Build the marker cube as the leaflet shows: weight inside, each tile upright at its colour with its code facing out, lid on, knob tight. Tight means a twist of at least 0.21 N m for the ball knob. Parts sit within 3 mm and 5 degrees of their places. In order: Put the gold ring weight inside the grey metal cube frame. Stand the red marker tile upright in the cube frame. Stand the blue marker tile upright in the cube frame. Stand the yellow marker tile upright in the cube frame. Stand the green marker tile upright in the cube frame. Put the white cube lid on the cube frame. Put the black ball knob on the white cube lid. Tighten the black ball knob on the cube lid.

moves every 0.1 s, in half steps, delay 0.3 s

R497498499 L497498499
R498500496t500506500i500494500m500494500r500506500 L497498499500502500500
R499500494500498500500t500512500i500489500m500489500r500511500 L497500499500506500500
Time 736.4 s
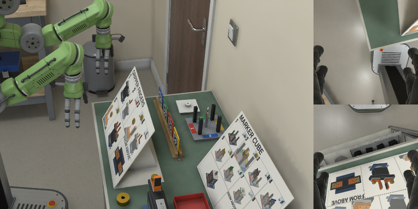C537 R432751572501600500508500600126t518426647i518574647m482574647r482426647e365717545 L449752661499600501493501400126t518574647i518426647m482426647r482574647e378713643

R501500493500494500500t500511500i500489500m500489500r500511500 L497500499500514500500e503510501
R502500490500490500500t500509499i500490499m500490499r500510499 L497498499500520500500
R506500484500488500500t500506500i500489500m500489500r500511500 L497498499500526500500
R508498479500486500500t500505500i500489500m500489500r500511500 L497498499500532500500
R510500473500484500500t500505500i500489500m500489500r500511500 L496500500500536500500
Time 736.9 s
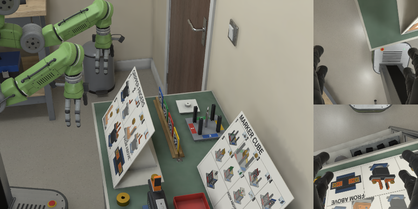C537 R432752571500600500505500600108t518438647i518562647m482562647r482438647e365717544 L449752661499600501485501401126t518574647i518426647m482426647r482574647e378714643

R511500471500484500500t500507500i500496500m500496500r500504500 L495500503500538500500
R514498469499482498500t500508500i500496500m500496500r500504500 L495500503500538500500
R516498464499482498500t500499500 L495498503500538500500
R517498461500484500500t500507501i500482499m500482499r500518499 L494498501500538500500
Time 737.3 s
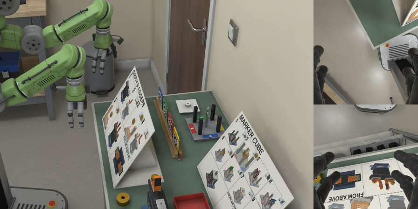C537 R434752566500600500494500600087t518446647i518549647m482549647r482451647e366716544 L449752661499600501462501407126t518574647i518426647m482426647r482574647e378715643

R519500460500484500500t500501500i500499500m500499500r500501500 L494500501500538500500
R519500460500484500500t500503500i500499500m500499500r500501500 L494500501500538500500
R518500458499484498500t500501499i500507500m500507500r500493500 L496498500500538500500
R519500456499484498500 L494500501500538500500
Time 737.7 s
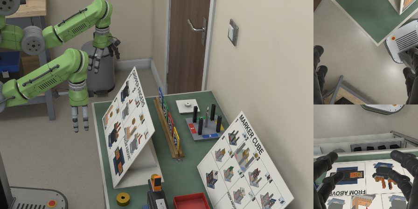C537 R438751559500600500481500598072t518452647i518539647m482539647r482461647e368714543 L448752662500600501438501422126t518574647i518426647m482426647r482574647e378716643

R518502458499482498500i500503500m500503500r500497500 L494500501500538500500
R518502458499482498500 L495498503500536500500
R518504458500484500500 L495498503500538500500
R521502459500484500500 L494500501500538500500
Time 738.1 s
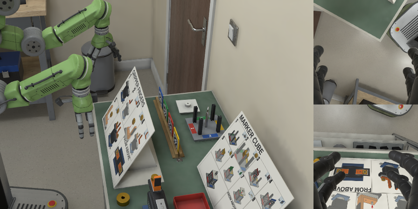C537 R443752550500600501469499595075t518454646i518545647m482545647r482455647e370713541 L447752662500600501418501443126t518574647i518426647m482426647r482574647e378717643

R522500461499484498500 L494500501500538500500
R524500460499484498500 L494500501500538500500
R524500460499484498500 L492498502500538500500
R524502460499482498500 L493498503500536500500
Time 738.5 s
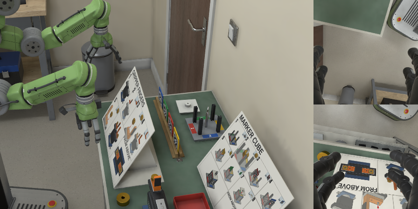C537 R447753541500600501458499591076t518454646i518546647m482546647r482454647e374712540 L446752663500600501405501468126t518574647i518426647m482426647r482574647e377717643

R524504460500482500500 L495500503500536500500
R526504461500484500500 L495500503500538500500
R527502463499484498500 L494500501500538500500
R527504463499484498500 L494500501500538500500
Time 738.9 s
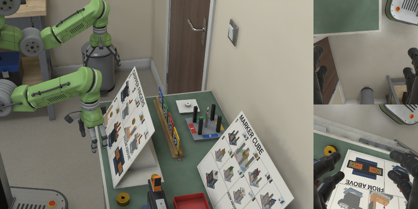C537 R453753533500600501446499584076t518454646i518546647m482546647r482454647e379711537 L445752663501600501400501495126t518574647i518426647m482426647r482574647e376717643

R529504467499484498500 L494500501500538500500
R530506469499484498500 L493500503500538500500
R530508470499484498500 L493498503500538500500
R530514470499484498500 L495498503500538500500
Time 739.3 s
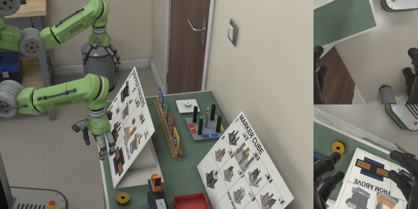C537 R459754525500600501437499577076t518454646i518546647m482546647r482454647e386710535 L444753664501600500403501523126t518574647i518426647m482426647r482574647e376718643

R528522474499484498500 L494500501500536500500
R525530477499482498500 L494500501500536500500
R521532479499482498500 L494500501500538500500
R518532483499484498500 L496500502502538499500
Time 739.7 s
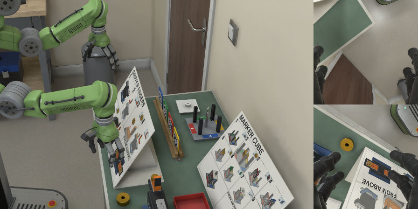C537 R466757519500600501428499569076t518454646i518546647m482546647r482454647e392710532 L443752664501600500413501550126t518574647i518426647m482426647r482574647e375718643

R517532485499484498500 L495500503502538499500
R516532486499484498500 L495498503500538500500
R514530487499484498500 L495498503500538500500
R511526490501484497500 L494500501500538500500
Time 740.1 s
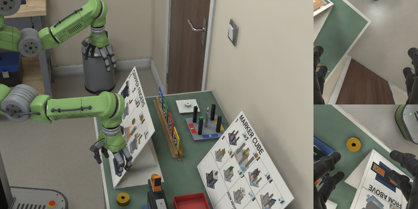C537 R471764515500600501420499559076t518454646i518546647m482546647r482454647e397712530 L443753665501600500430501572126t518574647i518426647m482426647r482574647e374718643

R510520493499484498500 L496500500500536500500
R508516494499484498500 L496498502500532500500
R506514495500486500500 L496498502500528500500
R505510496500490500500 L496500502500522500500
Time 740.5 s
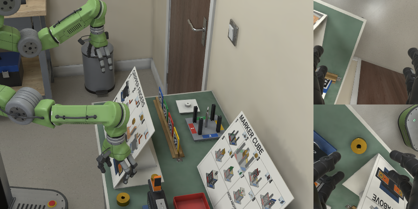C537 R474771512500600501413499549076t518454646i518546647m482546647r482454647e399713529 L442753665501600500453501588126t518574647i518426647m482426647r482574647e374718643

R502508495 L497500499500516500500
R501504497499498498500 L497500499
L497500499500502500500
hold
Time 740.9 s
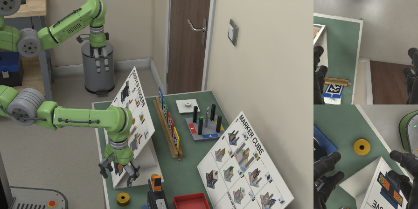C537 R476774511499600501409499541076t518454646i518546647m482546647r482454647e401713528 L442753665501600499471501596126t518574647i518426647m482426647r482574647e374718643

hold
hold
hold
R496498500 L496498502
hold
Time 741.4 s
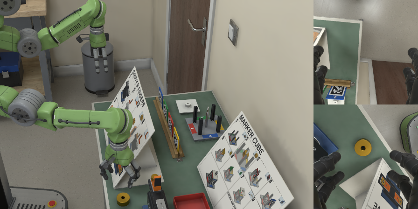C537 R476774511500600500409500541076t518454646i518546647m482546647r482454647e401713528 L442753665501600499473501596126t518574647i518426647m482426647r482574647e374718643

L496498500
hold
hold
Rt500501500
R499502498t500505500i500495500m500495500r500505500
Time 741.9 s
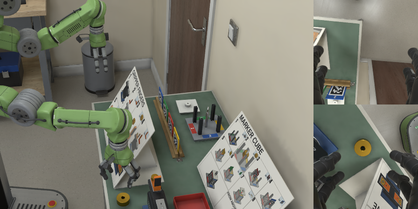C537 R476774511500600500409500541076t518454646i518546647m482546647r482454647e400713528 L442753665501600499473501596126t518574647i518426647m482426647r482574647e373718643

R499508498
R501518497t500505500i500495500m500495500r500505500
R504528498t500505500i500495500m500495500r500505500
R504532498t500505500i500495500m500495500r500505500
R504536498i500494499m500494499r500506499
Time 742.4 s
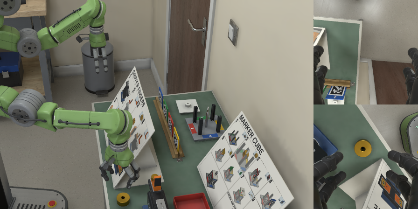C537 R476776510500600500409500541067t518459646i518541647m482541647r482459647e401714528 L442753665501600499473501596126t518574647i518426647m482426647r482574647e373718643

R502536499t500513498i500480496m500480496r500520496
R500536500t500503500i500495500m500495500r500505500
R498536501t500498501i500504501m500504501r500496501
R498536501t500494501
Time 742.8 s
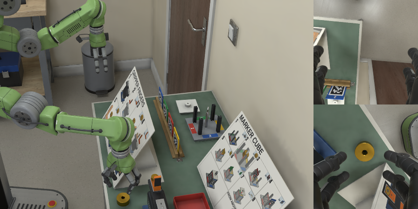C537 R477784510500600500409500541049t518466646i518532646m482532646r482468646e402717528 L442753665501600499473501596126t518574647i518426647m482426647r482574647e373718643

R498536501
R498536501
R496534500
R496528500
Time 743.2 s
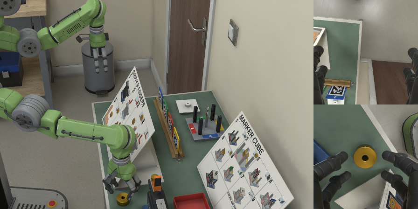C537 R477792510500600501409500541054t518465647i518535647m482535647r482465647e403719527 L442753665501600499473501596126t518574647i518426647m482426647r482574647e373718643

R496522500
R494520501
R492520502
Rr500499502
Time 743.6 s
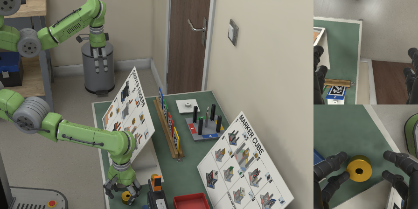C537 R478797510502600500409501541055t518464647i518535647m482535647r482465645e403721527 L441753665501600499473501596126t518574647i518426647m482426647r482574647e373718643

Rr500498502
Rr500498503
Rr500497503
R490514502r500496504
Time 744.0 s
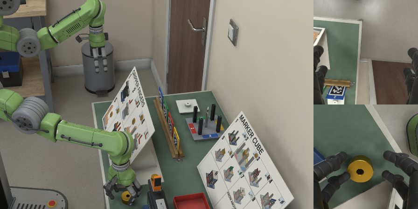C537 R478797510503600500409503541055t518464647i518535647m482535647r482466645e403721527 L441753666501600499473501596126t518574647i518426647m482426647r482574647e374718643

R490510502
R492504502r500495503
R494500501
R494494501
R496488502
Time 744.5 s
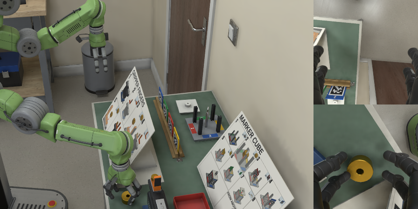C537 R478797510503600500409502541055t518464647i518535647m482535647r482465647e403721527 L441753666501600499473501596126t518574647i518426647m482426647r482574647e374718643

R505486502
R511486504r500501499
R511490506r500502498
R512494508
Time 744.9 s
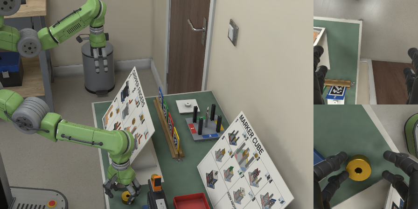C537 R477795510501600500409500541055t518464647i518535647m482535647r482461648e403720528 L442753665501600499473501596126t518574647i518426647m482426647r482574647e373718643

R511496506r500501499
R509498505
hold
hold
